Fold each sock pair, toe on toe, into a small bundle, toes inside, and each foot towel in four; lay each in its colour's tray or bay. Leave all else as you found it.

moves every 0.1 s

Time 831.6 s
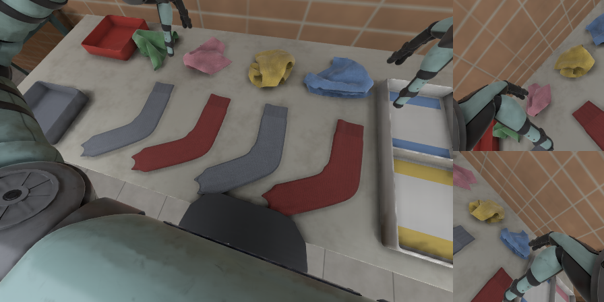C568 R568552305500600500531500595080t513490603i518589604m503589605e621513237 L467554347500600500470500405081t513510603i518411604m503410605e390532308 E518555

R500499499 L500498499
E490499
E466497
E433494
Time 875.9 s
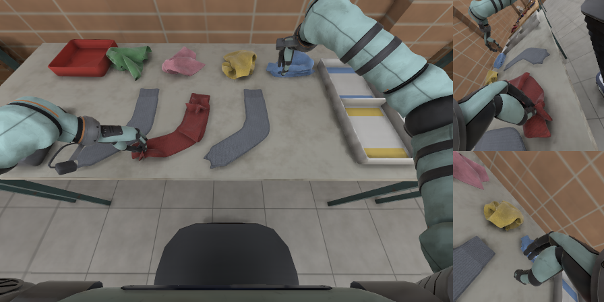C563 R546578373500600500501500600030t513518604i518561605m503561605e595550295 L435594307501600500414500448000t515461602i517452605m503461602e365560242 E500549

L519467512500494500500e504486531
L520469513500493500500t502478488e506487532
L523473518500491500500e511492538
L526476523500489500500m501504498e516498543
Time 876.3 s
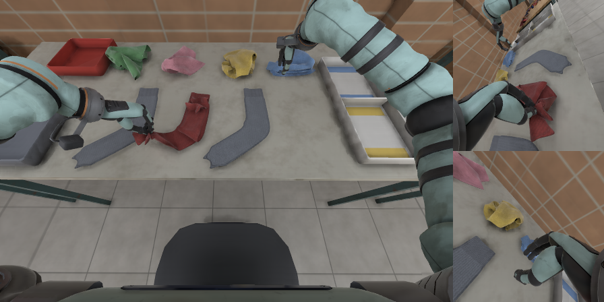C563 R546578372500600500501500600030t513518604i518561605m503561605e595550295 L445581314500600499422499438000t515460602i517452605m503461602e368554257 E500549

L528477524501489499500i499521490
L528478523501489499500
L524486525500488500500t501478487
L521495527501487500500
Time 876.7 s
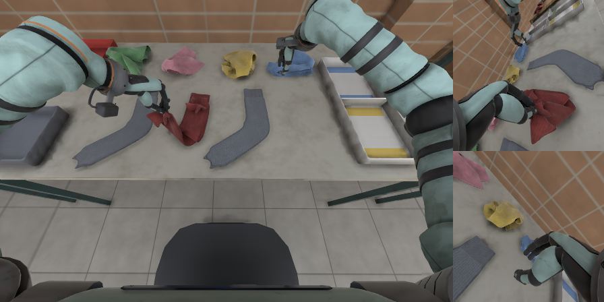C563 R546578373500600500501500600030t513518604i518561605m503561605e595550295 L456574325500600499434499425000t516460602i518452606m504463601e377552275 E500549

L521500527501486499500i498522490
L522502527501487499500
L519508526501488500500
L515517525501488500500t500477487
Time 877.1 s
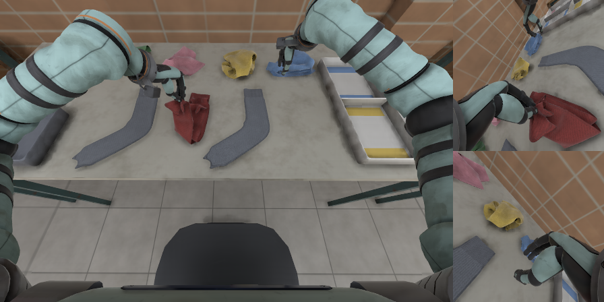C563 R546578372500600500501500600030t513518604i518561605m503561605e595550294 L465577337500600499450499413000t517461602i519453606m504463601e387553286 E500549

L512521525501488500500i497521489m500502499
L511521523501489500500
L507520519501490500500
L503520514501491500500t501476486e513518504
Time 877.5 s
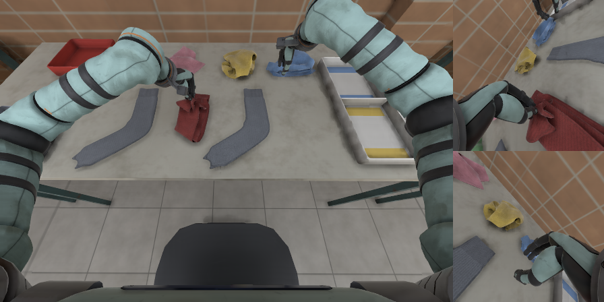C563 R546578372500600500501500600030t513518604i518561605m503561605e595550294 L469586347500600499465499406000t516461603i519453606m505463601e396559292 E500549

L501520511501492499500
L501519509501493500500
L501515505500496500500
L500511502
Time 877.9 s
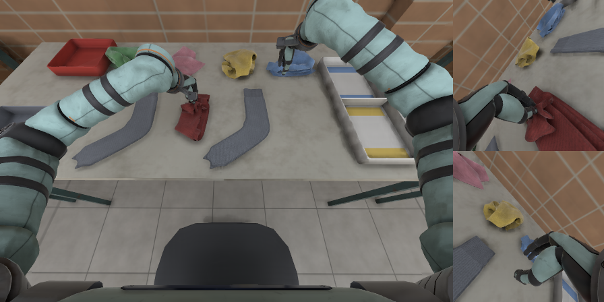C563 R546578372500600500501500600030t513518604i518561605m503561605e595550294 L469594351501600499473500404000t516461603i519453606m505463601e399564292 E500549

L501510500
L501509500t501477487
L501505500t499484492i498516493m499499501
L501500501t498497499i498507497m499494503
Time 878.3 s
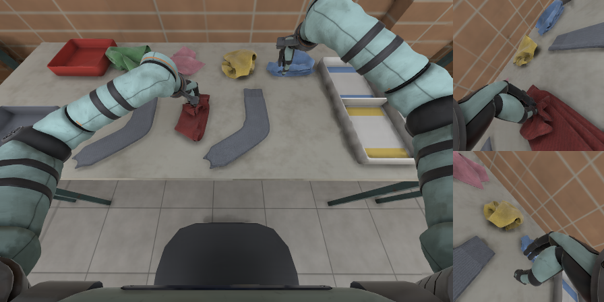C563 R546578372500600500501500600030t513518604i518561605m503561605e595550294 L470598352501600500473500404000t518461603i522454606m504463602e400567292 E500549

L500498501t496512502i498495499m499484504
L500498501t495508502i495499500m499490503
L500498501t497514501i497495499m500489501
L501498501t499506500i499498500m500497500
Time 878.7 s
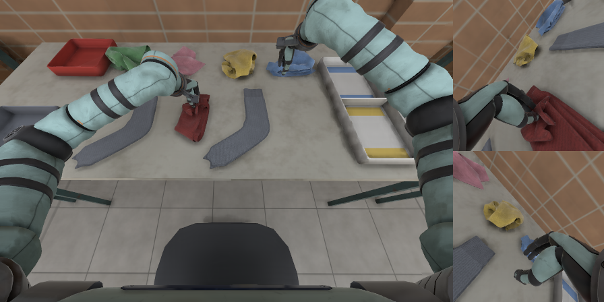C563 R546578372500600500501500600030t513518604i518561605m503561605e595550294 L470598353501600500473500404010t512472604i517450605m503449605e400567292 E500549

L501498501t500508500i500493500m500493500
L500496501t501509500i500491500m500491500
L498487501
L495477502t500505500i500495500
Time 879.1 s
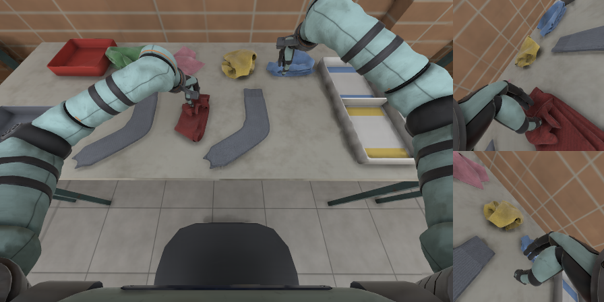C563 R546578372500600500501500600030t513518604i518561605m503561605e595550294 L469594354501600500473500404027t513481604i517441605m503440605e401565293 E500549

L494473503
L496474504500499500500t500502500i500498500m500499500
L501483511500495500500t500504500i500496500m500496500
L506493517500491500500t500503500i500497500m500498500
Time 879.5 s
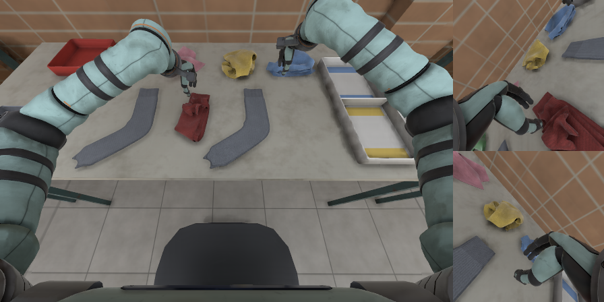C563 R546578372500600500501500600030t513518604i518561605m503561605e595550294 L469586358501600500478500402033t513483604i517438605m503438605e402559295 E500549

L508498520500489500500t500506500i500494500m500494500
L508499519501489500500t500505500i500495500
L505498511
L501498502501498501500
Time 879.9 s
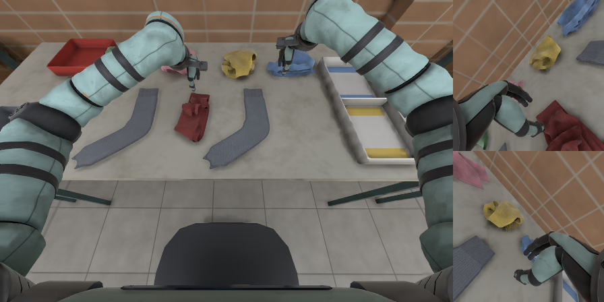C563 R545578372500600500501500600030t513518604i518561605m503561605e594550294 L471586364501600500490500401042t512488604i517433605m503433605e409558299 E500549

hold
hold
L500508502498501500500t500497500i500503500m500502500
L501517505495501500500t500494500m500501500
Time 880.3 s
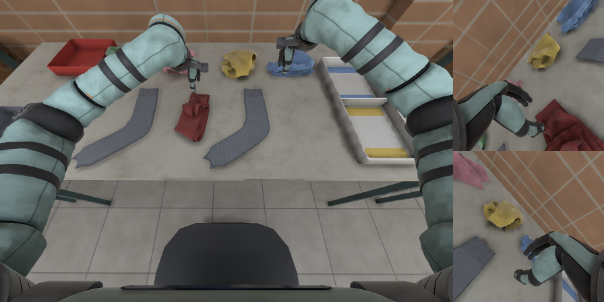C563 R546578372500600500501500600030t513518604i518561605m503561605e595550294 L472589366500600497489497401041t513487604i517434605m503433605e410559299 E500549

L501519505494501500500t500497500i500502500m500502500
L501519503494502501500t500495500i500505500m500505500
L501518503495502501500t500496500
L502517503495501500500t500496500i500505500m500505500
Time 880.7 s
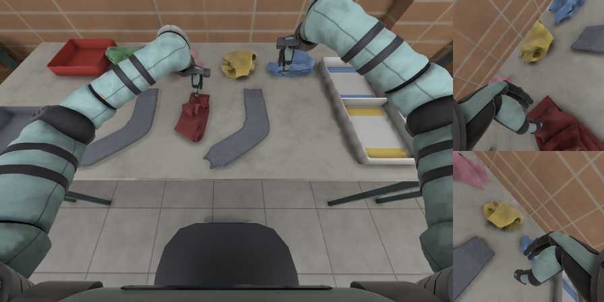C563 R545578372500600500501500600030t513518604i518561605m503561605e595550294 L472597367499599488487488402031t513482604i517439605m503438605e414561300 E500549

L501513501t500498500i500502500m500501500
L500509500t501490498i500507499m500503499
L499507500t500499500i500501500m500501500
L499505500t500492499i500506499m500503500
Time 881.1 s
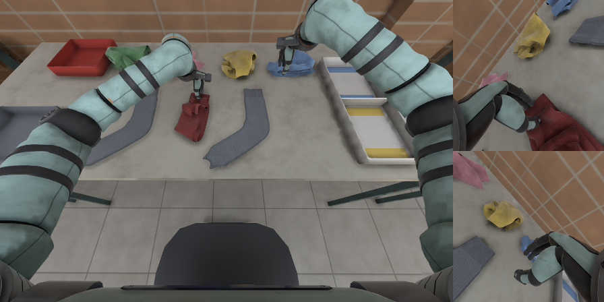C563 R546578372500600500501500600030t513518604i518561605m503561605e595550294 L472602368499599486487486402023t513477604i517443605m503440605e416564300 E500549

L499504499500500500500t499504501i500498501m500501501
L500504498
L500502498
Lt500503500i500498500
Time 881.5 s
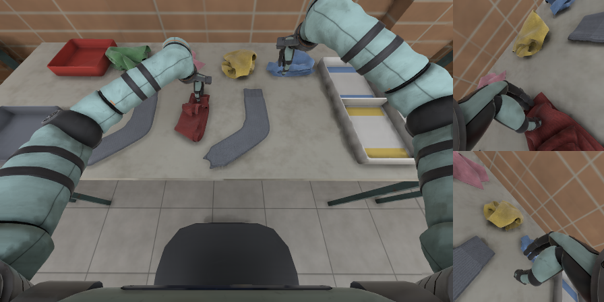C563 R546578372500600500501500600030t513518604i518561605m503561605e595550294 L472604368499599486487486402025t512480605i517443606m503442605e416565300 E500549

Lt501500500i500501500
Lt500498500m500502500
Lt500497500i500503500m500503500
Lt500496499m500501499
Lt501489497i500507498m500503499
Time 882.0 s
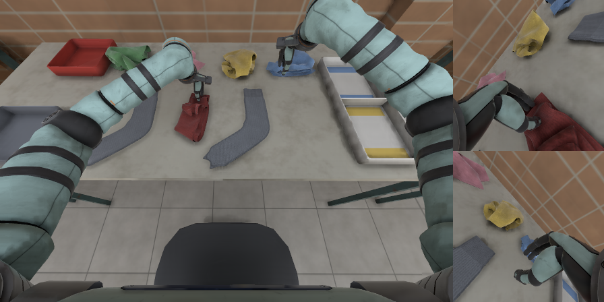C563 R545578372500600500501500600030t513518604i518561605m503561605e595550294 L472604368499599486487486402020t513477604i517446605m504444605e416565300 E500549

Lt500499500i500501500m500501500
Lt500495499i500504499m500502500
Lt501491497i500506498m500504499
Lt502485495i500510496m500506498
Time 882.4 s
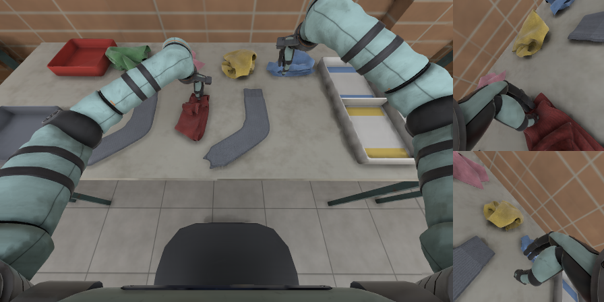C563 R545578372500600500501500600030t513518604i518561605m503561605e595550294 L472604368499599486487486402007t513469602i517452603m504447604e416565300 E500549

Lt502484494i500510496m500506498
Lt501485494i500510496m500506498
Lt502483492i499513495m500505498
Lt502482492m500505499
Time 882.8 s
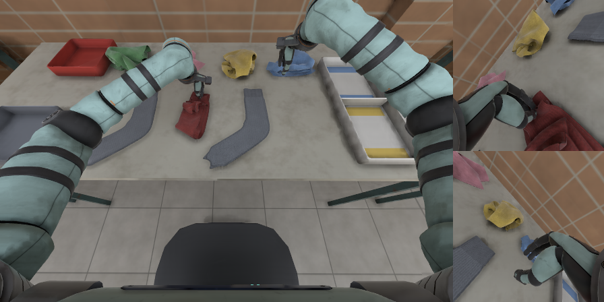C563 R546578372500600500501500600030t513518604i518561605m503561605e595550294 L472604368499599486487486402000t514464601i518453603m504453602e416565300 E500549

Lt502481491i498515494m500504499
Lt503480490i499517493m500504499
Lm500505499
Lt505479489i502518492
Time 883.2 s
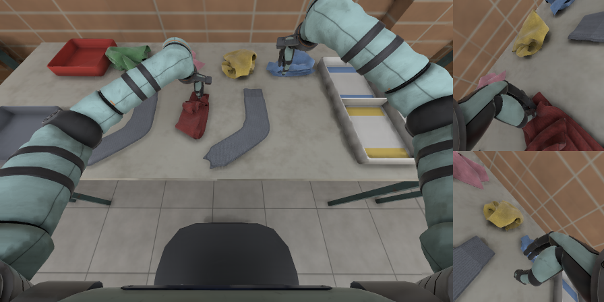C563 R546578372500600500501500600030t513518604i518561605m503561605e595550294 L472604368499599486487486402000t513464602i518454604m503455602e416565300 E500549

Lt504478489i498518492m501505499
Lm501506498
Lt504478489i497517492
Lt504478488i497517491m500507496
Li497517491
Lt504477488i497518491
L500498499m501507497
L499493498
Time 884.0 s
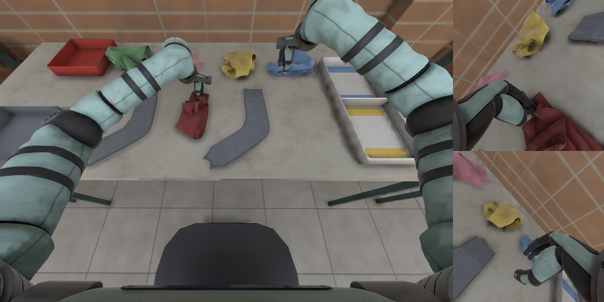C563 R545578372500600500501500600030t513518604i518561605m503561605e595550294 L472604368499599486487486402000t511462602i518456605m503456603e416565300 E500549

L499487496t505477487i498519490m501508496
L500484495t505476487
L500484495
L499484495m501508496
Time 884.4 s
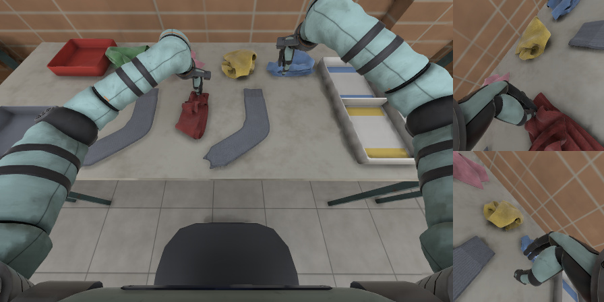C563 R545578372500600500501500600030t513518604i518561605m503561605e595550294 L472598367499599486487486402000t511462603i518456605m503456604e415562300 E500549

L499485495
L499491497
L499496499
Lm500508496
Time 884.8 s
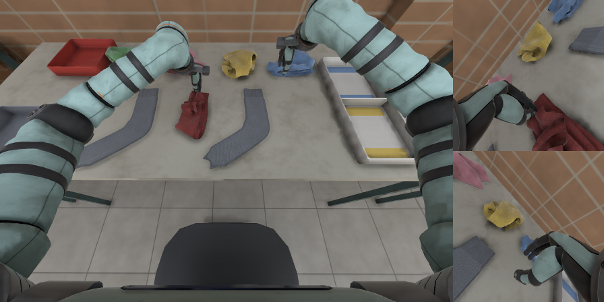C563 R546578372500600500501500600030t513518604i518561605m503561605e595550294 L472595366499599486487486402000t511458601i517461603m504457604e414561300 E500549

Li499514492
hold
hold
hold
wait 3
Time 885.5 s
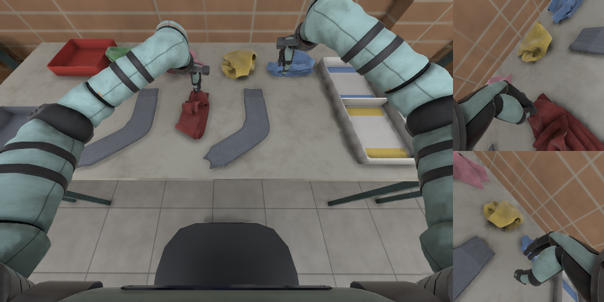C563 R546578372500600500501500600030t513518604i518561605m503561605e595550294 L472595366499599486487486402000t510457600i517462602m503457604e414560300 E500549

L499488492502500500500
L499478487504500500500
L498476486504500499500
L496478485504500499500t506483490
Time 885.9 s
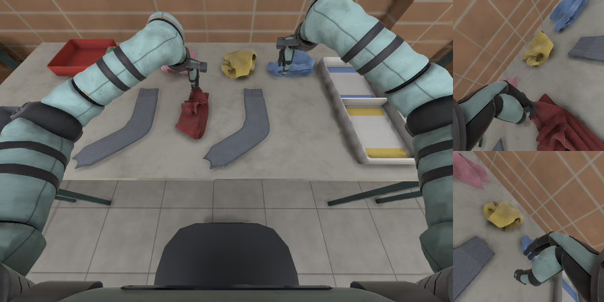C563 R546578372500600500501500600030t513518604i518561605m503561605e595550294 L471587361500600492487492401000t510456600i517463602m502457604e410558299 E500549

L496480482504500500500
L496483478504500500500
L496484477504500499500
L496485477504501499500
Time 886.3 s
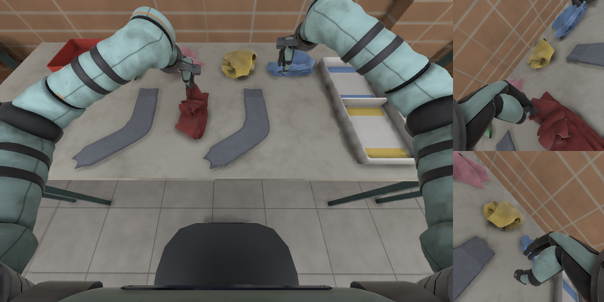C563 R546578372500600500501500600030t513518604i518561605m503561605e595550294 L469580352500600499487499401000t510456600i517463602m502457604e403555297 E500549

L497493478
L498501478500500500500
L498505479
L498506479
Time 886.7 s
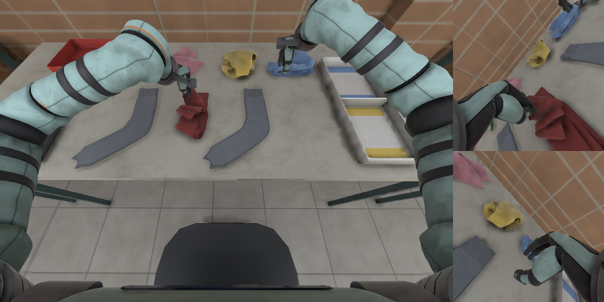C563 R546578372500600500501500600030t513518604i518561605m503561605e595550294 L468581343500600501487501401000t510456600i517463602m502457604e398555294 E500549

L498510479
L498514480
L497516480
L496515481
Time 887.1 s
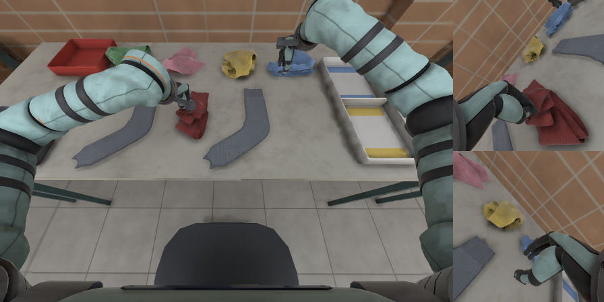C563 R546578372500600500501500600030t513518604i518561605m503561605e595550294 L467588335500600501487501401000t510456600i517463602m502457604e394558290 E500549

L497514485
L499514489
L499513491
L499511492
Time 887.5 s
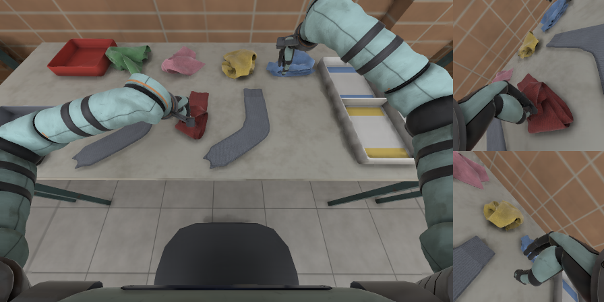C563 R546578372500600500501500600030t513518604i518561605m503561605e595550294 L466593331500600500487500401000t510456600i517463602m502457604e392561288 E500549

L500506495
hold
hold
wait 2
L501502498t505485492i499512494
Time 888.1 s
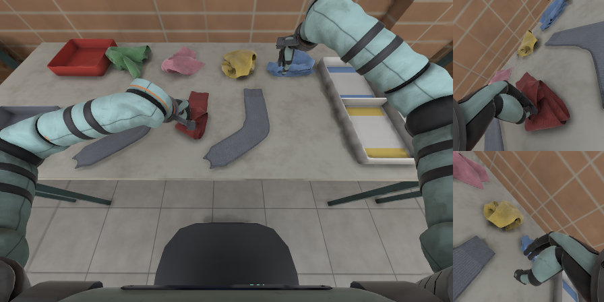C563 R546578372500600500501500600030t513518604i518561605m503561605e595550294 L466595330500600500487500401000t510456600i517463602m502456604e391563287 E500549

L502505497t505487493i499510495m502507496
L502503497t504493496i499505497m502504497
L501500497t503504501i500497500m501500499
L500498497t502517504i501488502m500493500
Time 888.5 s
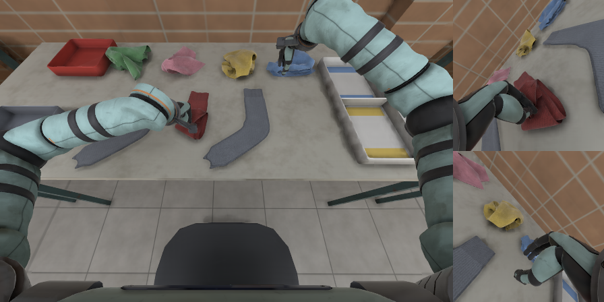C563 R546578372500600500501500600030t513518604i518561605m503561605e595550294 L467597329500600500487500401000t511456600i516461603m503455604e392564287 E500549

Lt502515505i501490503m500496501
L500497498t503523505i501486503m500490501
L500498498t504517504i500492501m500496500
L500498497t501511501i500491500m500493500
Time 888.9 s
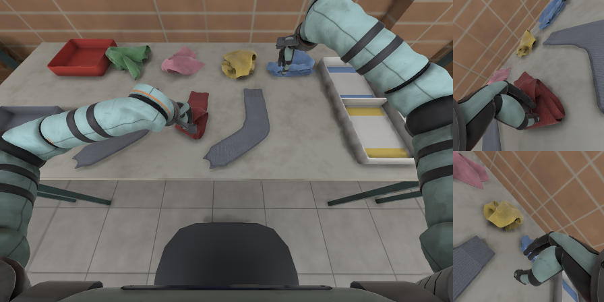C563 R546578372500600500501500600030t513518604i518561605m503561605e595550294 L467597328500600500487500401015t513476605i518449605m503447605e392564287 E500549

L500496497i500492500m500494500
L501488501
L501479506i500497500
L501475507
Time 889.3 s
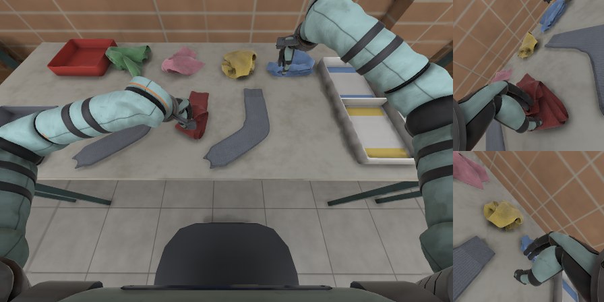C563 R546578372500600500501500600030t513518604i518561605m503561605e595550294 L467592329500600500487500401026t513480605i518441605m503441605e392561288 E500549

L502476509
L503486520500499500500e510499508
L504497532500498500500
L504503537
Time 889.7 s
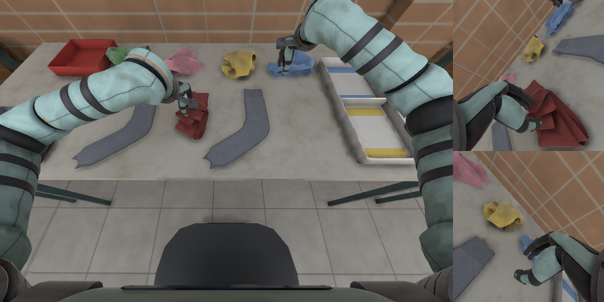C563 R546578373500600500501500600030t513518604i518561605m503561605e595550295 L468587339500600500488500401027t513480605i518441605m503441605e396559292 E500549

L504504539501499500500
L505503539501498500500
L505501539501498500500
L504501539501498500500
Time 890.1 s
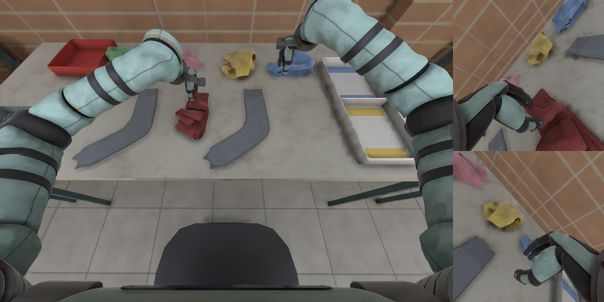C563 R546578372500600500501500600030t513518604i518561605m503561605e595550294 L471589356500600499490499400027t513480605i518441605m503441605e405560297 E500549

L503502536t500499500m500501500
L501511524502499500500
L500521512i500501500
L500526507
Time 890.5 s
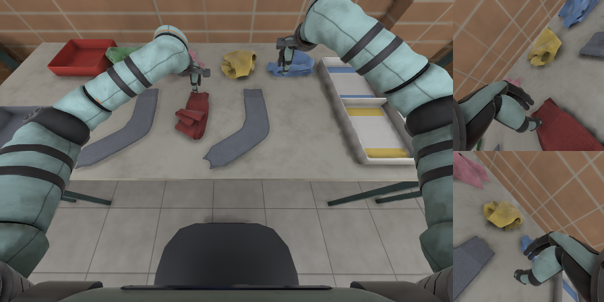C563 R545578372500600500501500600030t513518604i518561605m503561605e594550294 L472594368500600499492499400026t513480605i518441605m503442605e412562299 E500549

L500525505
L501516502
L500504500
hold
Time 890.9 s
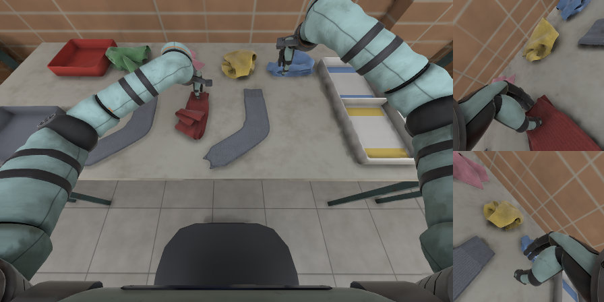C563 R546578372500600500501500600030t513518604i518561605m503561605e595550294 L472602370500600500492500400025t513479605i518442605m503442605e413566298 E500549

hold
L500502499
L500506500
L500507500
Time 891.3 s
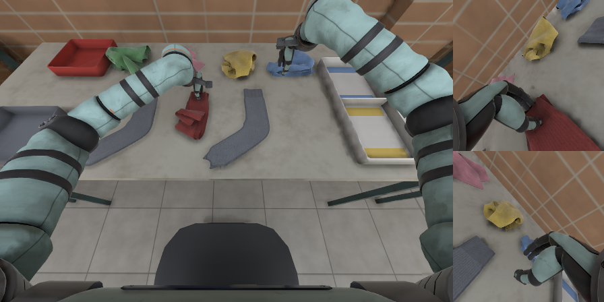C563 R546578372500600500501500600030t513518604i518561605m503561605e595550294 L472603370500600500492500400025t513479605i518442605m503442605e413567298 E500549

L500506499
hold
hold
hold
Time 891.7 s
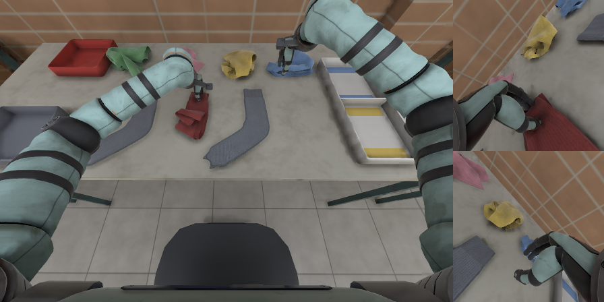C563 R545578373500600500501500600030t513518604i518561605m503561605e594550295 L472605370500600500492500400024t513479605i518442605m503442605e413568298 E500549

Lt500498500i500502500m500502500
Lt500494499i500503500
Lt501489497i500506499m500503499
Lt501485496i500508498m500504499
L500501499t501487497i500508498m500505499
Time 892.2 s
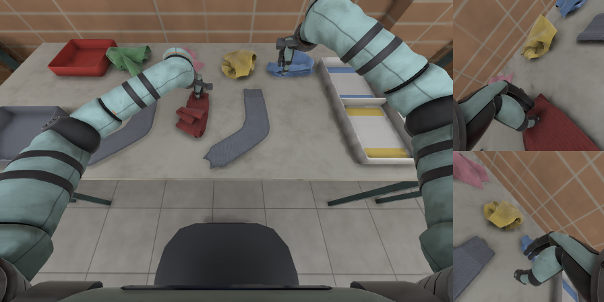C563 R545578373500600500501500600030t513518604i518561605m503561605e594550295 L472605370500600500492500400012t513471603i518448604m503445605e414568298 E500549

Lt501490497i500506498m500504499
Li500505499m500503499
Lt501494498m500503499
Lt501493498i499506498
Lm500504500
Lt501492498i499507498
Lt501492497m501504499
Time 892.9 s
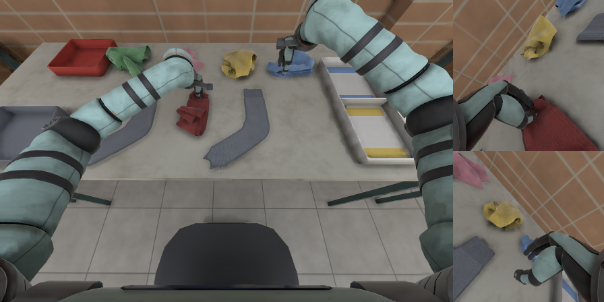C563 R546578372500600500501500600030t513518604i518561605m503561605e594550295 L472605370500600500492500400003t514465602i517450604m503450604e413568298 E500549

Lt501491497
Li500508498m500504499
Lm500504499
Lt501490496i500508497
Li500509497m500504498
L500499499
L500493497
L500485496
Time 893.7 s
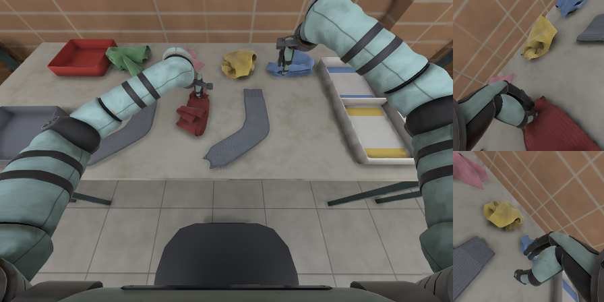C563 R545578372500600500501500600030t513518604i518561605m503561605e594550294 L472604370500600500492500400002t514466603i518451605m503451604e413567298 E500549

L500480496
L499481496m501504499
L499488497
hold
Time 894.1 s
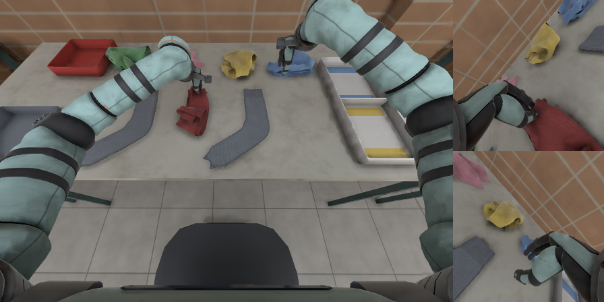C563 R546578372500600500501500600030t513518604i518561605m503561605e595550294 L472597369500600500492500400002t514466603i518451605m504451604e412564299 E500549

Lt500489496
hold
L499496498
L498487494
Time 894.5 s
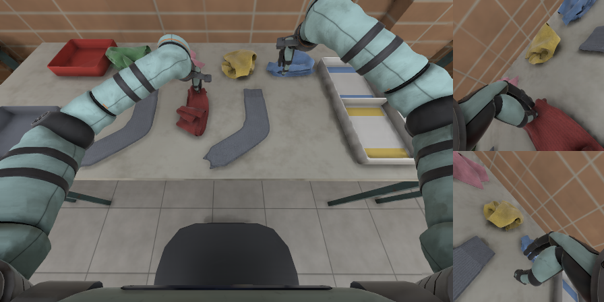C563 R545578372500600500501500600030t513518604i518561605m503561605e595550294 L472596368500600500492500400002t514466603i518451605m504451605e412564299 E500549

L497478489500501500500m500504498
L497474487500502500500
L496475486
L496479482t500488496
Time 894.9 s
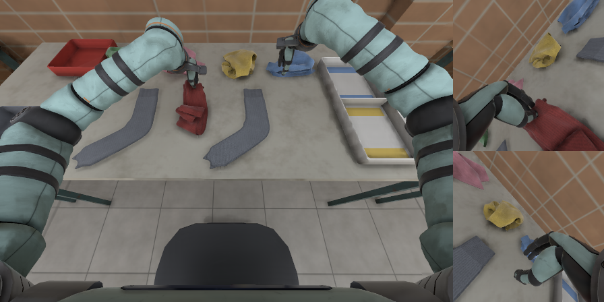C563 R546578372500600500501500600030t513518604i518561605m503561605e595550294 L470586363500600501490501400002t514466603i518451605m504452604e408560298 E500549

L495482478
L495482476i499509496
L495484476i499510496m500505498
L497491477
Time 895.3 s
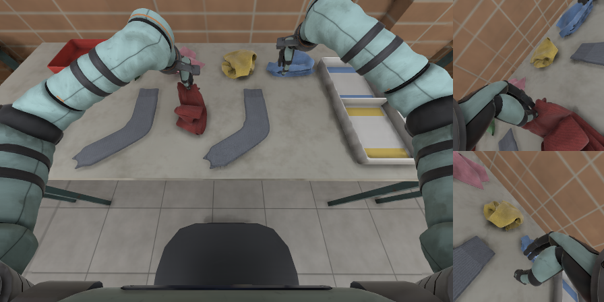C563 R546578372500600500501500600030t513518604i518561605m503561605e595550294 L468580353500600501490501400001t514466603i518451605m504452604e402556296 E500549

L498499478
L498503479
L497504479t501488495
L497509479
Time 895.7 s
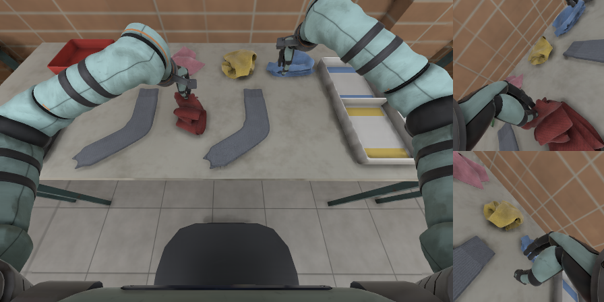C563 R546578372500600500501500600030t513518604i518561605m503561605e595550294 L467581345500600501490501400001t514466603i518451605m504452604e398556294 E500549

L498514479
L497515480
L498515481
L499515485
